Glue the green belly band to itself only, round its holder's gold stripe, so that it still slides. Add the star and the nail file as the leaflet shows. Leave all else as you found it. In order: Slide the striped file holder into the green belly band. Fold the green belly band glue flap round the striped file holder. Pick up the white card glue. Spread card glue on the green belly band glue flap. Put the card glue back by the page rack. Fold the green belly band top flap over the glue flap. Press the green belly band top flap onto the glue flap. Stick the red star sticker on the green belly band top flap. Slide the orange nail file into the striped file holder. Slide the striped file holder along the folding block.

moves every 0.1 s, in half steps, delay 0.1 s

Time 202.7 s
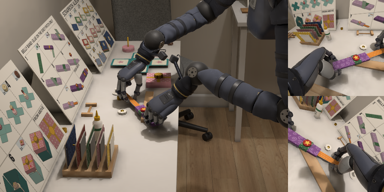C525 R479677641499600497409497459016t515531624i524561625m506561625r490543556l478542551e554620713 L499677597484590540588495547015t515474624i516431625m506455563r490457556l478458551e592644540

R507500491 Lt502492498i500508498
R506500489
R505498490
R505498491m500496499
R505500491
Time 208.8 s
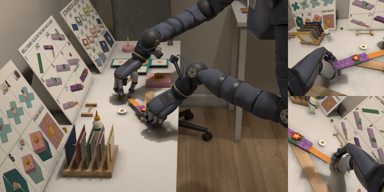C525 R476678648499600497409497459003t515539624i524557625m506556625r490540565l478539559e555617716 L499677597484590540588495547016t514474624i515431625m506455563r490457556l478458551e592644540

R505502491t500498500i500500501m500501500r500500501l501500501
R505502490i500501501m500502501l501500501
R504500488r500500502
R504500488t500497501
R506500487t501498501 Lt502491498
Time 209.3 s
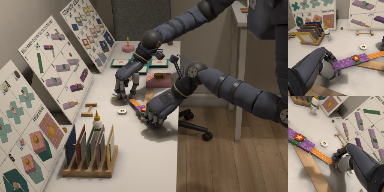C525 R477678646499600497409497459004t515538624i523557626m506557625r490540566l479539560e555619715 L499677597484590540588495547016t514474624i515431625m506455563r490457556l478458551e592644540

R506500489
R506500487
R504498488
R506498489t502500500
R506500489t503500500
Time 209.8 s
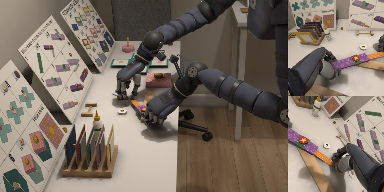C525 R478678643499600497409497459006t514536624i523557626m506557625r490540566l479539560e555620714 L499677597484590540588495547016t514474624i515431625m506455563r490457556l478458551e592644539

R504500488
R504500488
R504500488
R505500490 L500500500
R506500489
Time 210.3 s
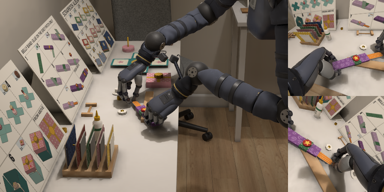C525 R479678640499600497409497459005t515537624i523557626m506557625r490540566l479539560e554621712 L499677597484590540588495547016t514474624i515431625m506455563r490457556l478458551e592644539

R506500489
R505500490
R504500488
R506500487
R506500487t502500501
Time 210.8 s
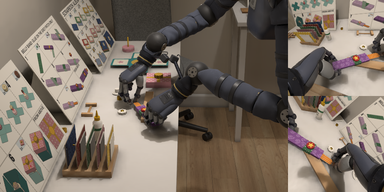C525 R481677637499600497409497459005t515537624i523557626m506557625r490540566l479539560e554622711 L500677597484590540588495547016t514474624i515431625m506455563r490457556l478458551e592644539

R504500488t500500501
R505498490t499500500
R505498490
R505498490
R505500490
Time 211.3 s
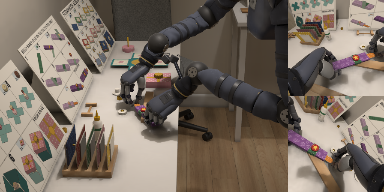C525 R482677634499600497409497459006t516537625i523557626m506557625r490540566l479539560e554623709 L500677597484590540588495547016t515474624i515431625m506455563r490457556l478458551e592644540

R505500490
R503500492
R504500494
hold
R501500497
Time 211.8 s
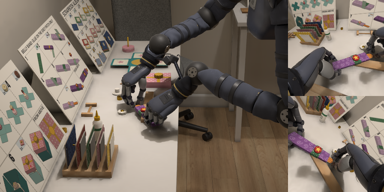C525 R483677632499600497409497459006t515536625i523557626m506557625r490540566l479539560e554624708 L499677597484590540588495547016t515474624i515431625m506455563r490457556l478458551e592644540

Rt500501500
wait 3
R501500497t501501499i501499499
hold
R502500495
hold
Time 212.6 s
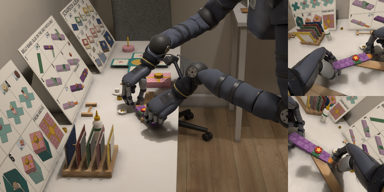C525 R483677631499600497409497459006t514537624i524557625m506557625r490540566l479539560e554624707 L500677597484590539588495547016t514474624i515431625m506455563r490457556l478458551e592644539

Ri499500500
Rt502506499i499498500m500497499r500500499l500500499
Rt502511497i498495499m500495498r500500497l500500497
Rt503514495i499494497m500494497l501500497
Rt503508497i499495498m500497499r500500497
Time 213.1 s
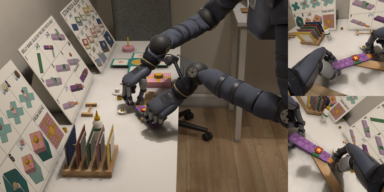C525 R483677631499600497409497459000t513541623i523556625m506553624r490540564l479539558e554624707 L500677597484590539588495547016t514474624i515431625m506455563r490457556l478458551e592644539

Rt502502500i500498500m500499500r500500497l501501498 Lt503492498i501508499
Rr500500497l500500498
Rt502500500m500499500r500500497l500500498
Rt502498501i500501500m500501500r500501498l500500498
Rt501497501l500501499
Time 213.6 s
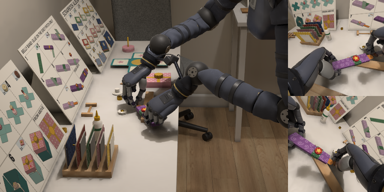C525 R483677631499600497409497459000t514543622i523554625m506554624r490540560l479540554e554624707 L500677597483590540588495547015t514473624i515431625m506455563r490457556l478458551e592644539

R501500497t501497501i500502500m500501500r500501500l500501500
Rt502493502i501503501m500502501r500500504l500499504
R502502495t502492502l500499503
Rt503492503
R503502497t504494502r500500502l500500502
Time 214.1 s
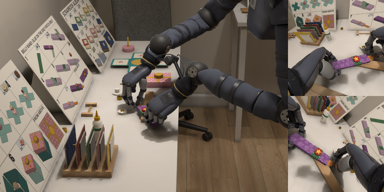C525 R484677630498600497409497459004t512538624i524557626m506556625r490540563l478539557e554624707 L500677597483590539588496547016t514474624i515431625m506455563r490457556l478458551e592644539

R503502497r500500502
Rt505496501
Rr500500502l501500502
Rt506497501
hold
Rt507498500
hold
R502504499t507498500 Lt505492498
R501502504t507499501
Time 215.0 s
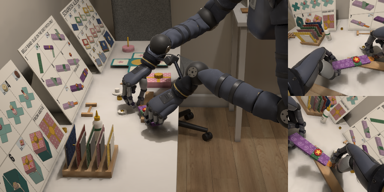C525 R484677630498600497409497459006t514535624i524557626m506556625r491540566l479539560e554624707 L500677597483590539588496547015t513473624i515431626m506455563r490457556l478458551e592644539

R498502507t507499501
R494502513t506499501
R492502518
R489500521t502499500
R489496521
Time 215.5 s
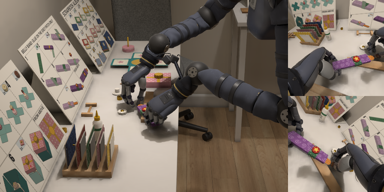C525 R482677634499600497409498459007t521535625i524557626m506556625r491540566l479539560e554623709 L500677597484590540588495547016t517474624i515431626m506455563r490457556l478458551e592644539

R489492521t496501500e496486517 Lt500492499
R489490521t495501500e496484517
R490488519e499488513
R492490514t498501500e499492509
R495492510e498494507
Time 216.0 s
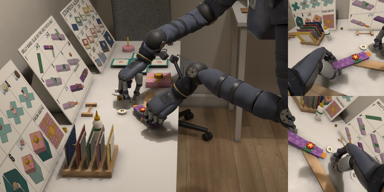C525 R479675639499600497409497459006t516536625i524557626m506556625r491540566l479539560e554620713 L499677597484590540588495547016t517474624i515431626m506455563r490457556l478458551e592644540

R496494506e498496505 Lt499492498
R497496503e499498503
Re501498502
hold
hold
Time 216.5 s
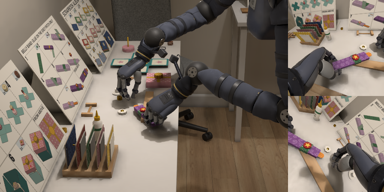C525 R479674640499600497409497459005t515537625i524557626m506556625r491540566l479539560e553619713 L499677597484590540588495547015t516474624i515431626m506455563r490457556l478458551e592644540

hold
R498500501t500492500i500507500m500508500
R497496503t500484500i500516500m500517500 L500498500t499492498i502509498
R497492508t500477500i499521500m500523500 L500494500
R494488513t500474500i500525500m500525500 L500492500503500501500
R490484519t500474499i500526500m500525500 L500492500
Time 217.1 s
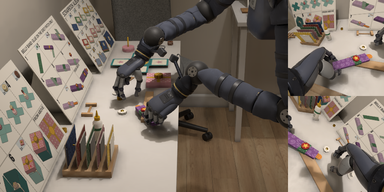C525 R478673642499600497409497459052t515514625i524580626m506581625r491540566l479539560e553618714 L499676597483590540588495547016t515474624i516431626m506455563r490457556l478458551e592644539

R485480523t500475498i500522500m500525500
R486480525t500483498i500514499m500517500 L498498501
R488480524i500508498 L499500503500502500500
R488480524 L497500503500504500500
R488480524 L495500504500506500500
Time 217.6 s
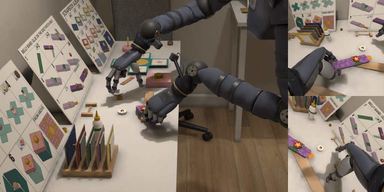C525 R474667648499600497409497459096t515488623i524602625m507606626r491540566l479539560e552614718 L499676598484590541589495546016t515474624i516431626m506455563r490457556l478458551e592644539

R489482526 L491498506500508500500
R489482528 L490498508500510500500
R489482528 L490498508500512500500
R491484525 L490500508500512500500
R492482524 L490500508500510500500e477498485
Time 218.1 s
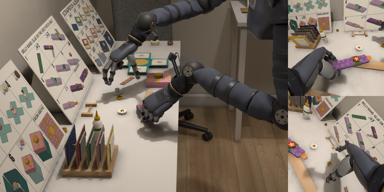C525 R472662655499600497409497459096t515488623i524602625m507606626r491540566l479539560e553610722 L497675600488590542593495537016t515474624i516431626m506455563r490457556l478458551e587644537

R492480524 L490500508502510499500e480498487
R491482527 L491498510502512499500e481498490
R492484529 L491498510501512502500e482498492
R492486529 L494498511500510500500e484496493
R493486531 L493498509500510500500e483496494
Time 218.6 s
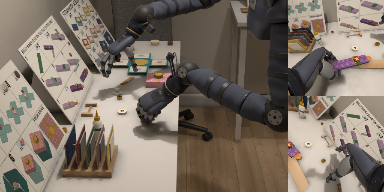C525 R469658663499600497409497459096t515488623i524602625m507606626r491540566l479539560e553606726 L495675602492590544596495528016t515474624i516431626m506455563r490457556l478458551e582643535

R495486530 L493500509500512500500
R496486527 L495502509500512500500
R497488525 L495500509500510500500
R499490520 L495500510500510500500
R500494515 L496500512500510500500
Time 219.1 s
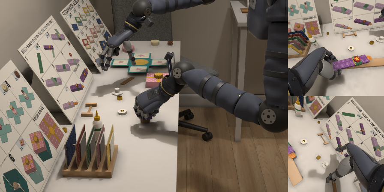C525 R468655670499600497409497459096t515488623i524602625m507606626r491540566l479539560e555603729 L493675605497590544598495518016t515474624i516431626m506455563r490457556l478458551e578643533

R499496509 L495500510500512500500
L497500510500512500500
L497498510500510500500
R500500500 L497498510500510500500
L498500512500512500500
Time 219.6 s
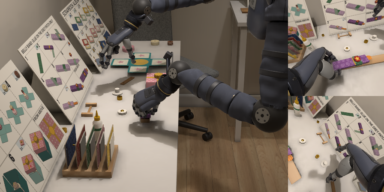C525 R468654671499600497409497459096t515488623i524602625m507606626r491540566l479539560e555603730 L492675608501590544600495508016t515474624i516431626m506455563r490457556l478458551e574642532

L495500510500512500500
L495500510502510499500
L500500511502510499500
L500500511501510502500
L499502509498506501500
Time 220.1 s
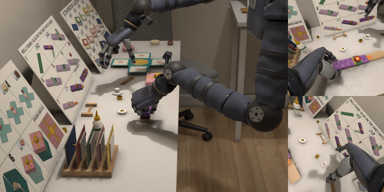C525 R468654671499600497409497459096t515488623i524602625m507606626r491540566l479539560e555603730 L492675611505590544600495498016t515474624i516431626m506455563r490457556l478458551e570641531

L501504508
L500502506498502501500
L501502504
L500500500498500501500
L500500500
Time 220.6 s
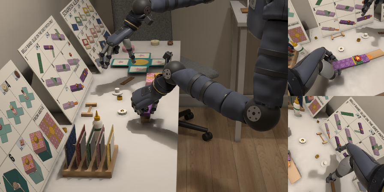C525 R468654671499600497409497459096t515488623i524602625m507606626r491540566l479539560e555603730 L492676612506591542600495496016t515474624i516431626m506455563r490457556l478458551e569641532

hold
hold
hold
L500502500500498500500
L500502500500496500500
L500502500500496500500
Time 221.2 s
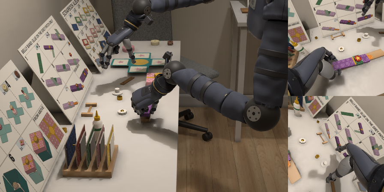C525 R468654671499600497409497459096t515488623i524602625m507606626r491540566l479539560e555603730 L492676612505591542600496498016t515474624i516431626m506455563r490457556l478458551e569641533

L500502500500496500500
L500504500500494500500
hold
L502502499
L502500499
